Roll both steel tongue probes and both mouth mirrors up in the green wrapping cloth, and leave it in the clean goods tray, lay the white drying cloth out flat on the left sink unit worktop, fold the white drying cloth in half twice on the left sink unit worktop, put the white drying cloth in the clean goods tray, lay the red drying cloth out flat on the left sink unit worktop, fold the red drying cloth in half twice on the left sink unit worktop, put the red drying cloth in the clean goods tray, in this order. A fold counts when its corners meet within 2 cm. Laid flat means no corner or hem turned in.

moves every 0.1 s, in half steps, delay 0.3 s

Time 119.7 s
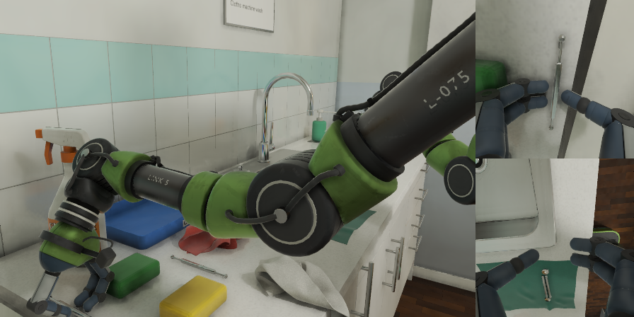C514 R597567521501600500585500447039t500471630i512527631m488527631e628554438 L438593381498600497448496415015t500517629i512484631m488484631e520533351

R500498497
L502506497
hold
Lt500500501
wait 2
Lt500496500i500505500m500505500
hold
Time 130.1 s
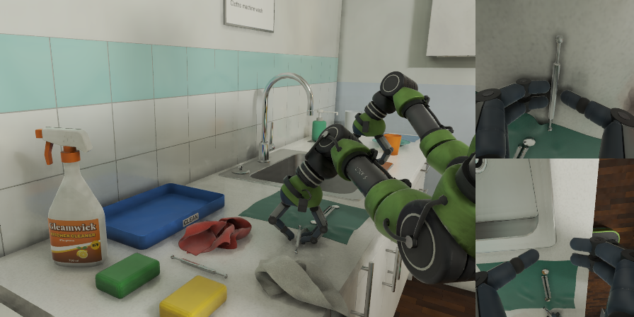C514 R597567521501600500585499447039t500471630i512527631m488527631e628554438 L535593446497600501402497521010t500514629i512487630m488487630e568549357

Lt500500501i500500499m500500499
L501506496t500498499i500501499m500501499
Lt500496498i500502498m500502498
Lt500496497i500504498m500504498
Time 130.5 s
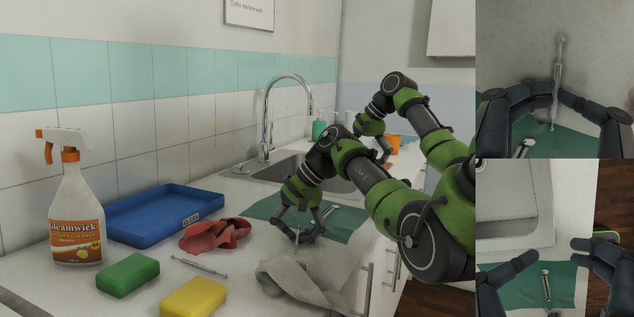C514 R597567521500600500585499447039t500471630i512527631m488527631e628554438 L536593446497600501402497521004t500512629i512491631m488491631e568549357

Lt500496498
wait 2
L501498496
L501494496
L501484496
L503474500500502500500
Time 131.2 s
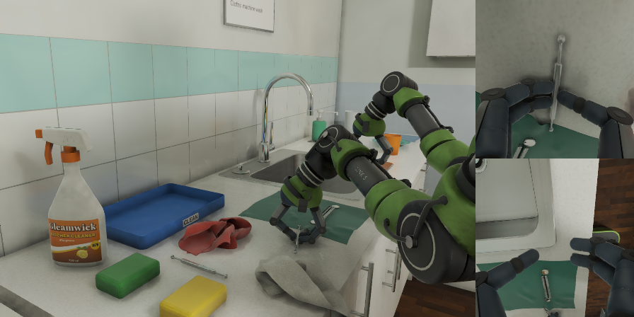C514 R597567521501600500585499447039t500471630i512527631m488527631e628554438 L536593446497600501402497521004t500511628i512490630m488490630e568549357

L507470511500504500500
L517472524500508500500
L528478542499514502500
L538482558500518503500
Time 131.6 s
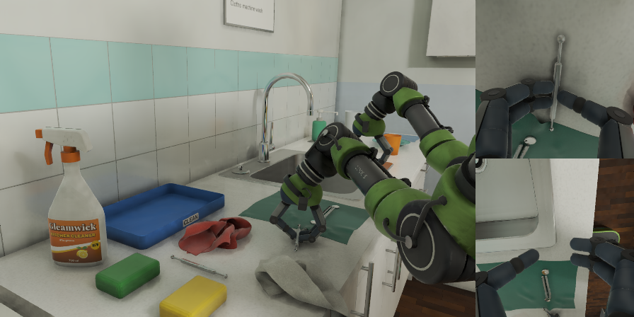C514 R597567521501600500585499447039t500471630i512527631m488527631e628554438 L536591446497600501402497522004t500511628i512490630m488490630e568549358

L546486574502524501500
L552490582502526501500
L556494587500528500500
L559496590500528500500
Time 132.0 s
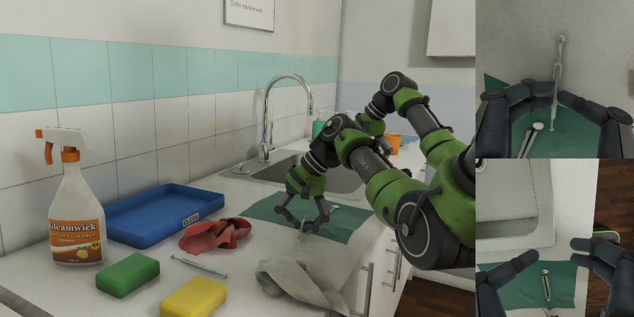C514 R597567521501600500585499447039t500471630i512527631m488527631e628554438 L540588454496600501404496529004t500511628i512490630m488490630e569545364

L557498589502528501500
L553502585503526500500
L547504576503520500500
L542508566
